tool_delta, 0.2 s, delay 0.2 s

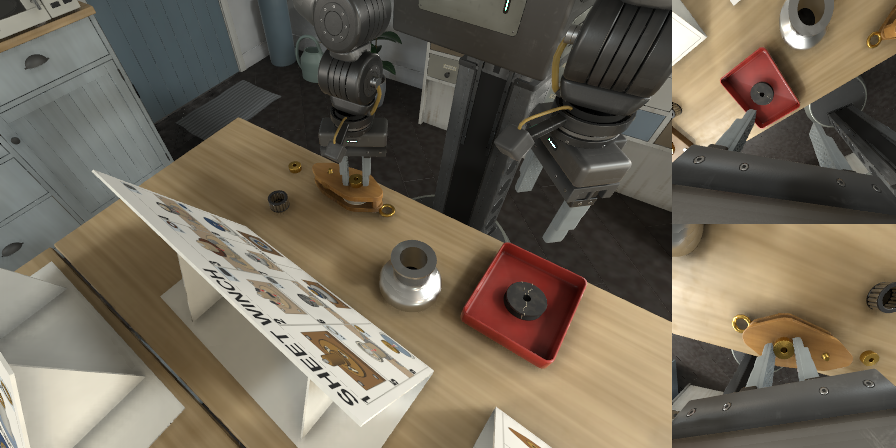R -1 488 505, 0 100 0, -99 0 12, 27. L 233 373 314, 0 100 1, -9 -1 100, 76. Base. Camera 546, -6 78 63, 100 8 0

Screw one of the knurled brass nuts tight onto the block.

R499500501500500499515 L500500500 B500500500
